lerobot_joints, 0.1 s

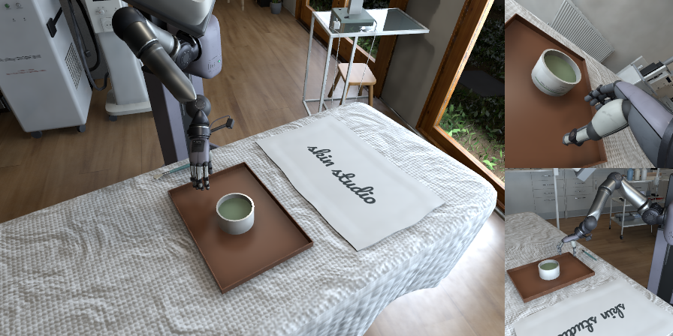R joints 169 48 -23 107 63 40 -69, 450 -502 76, 17 -9 -98, 45 -88 16, 62, tips 13 -3 105, 17 70 106, 3 73 105, -11 73 102. Torso joints 580. Camera 905 -1014 727, -38 64 -67, 86 51 0
{"j1.pos": 169.3, "j2.pos": 48.0, "j3.pos": -23.2, "j4.pos": 107.4, "j5.pos": 63.3, "j6.pos": 39.9, "j7.pos": -68.7, "grip.pos": 77, "thumb_x.pos": 13.0, "thumb_y.pos": -2.9, "thumb_z.pos": 104.9, "index_x.pos": 17.2, "index_y.pos": 70.5, "index_z.pos": 105.6, "middle_x.pos": 3.1, "middle_y.pos": 72.9, "middle_z.pos": 105.3, "ring_x.pos": -10.7, "ring_y.pos": 72.9, "ring_z.pos": 102.1, "t1.pos": 580.3}

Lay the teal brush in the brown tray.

{"j1.pos": 170.1, "j2.pos": 37.0, "j3.pos": -33.4, "j4.pos": 116.3, "j5.pos": 51.8, "j6.pos": 29.9, "j7.pos": -57.9, "grip.pos": 56, "thumb_x.pos": 13.0, "thumb_y.pos": 7.8, "thumb_z.pos": 104.8, "index_x.pos": 17.2, "index_y.pos": 63.7, "index_z.pos": 105.6, "middle_x.pos": 3.1, "middle_y.pos": 65.1, "middle_z.pos": 105.4, "ring_x.pos": -10.6, "ring_y.pos": 64.6, "ring_z.pos": 101.9, "t1.pos": 580.2}
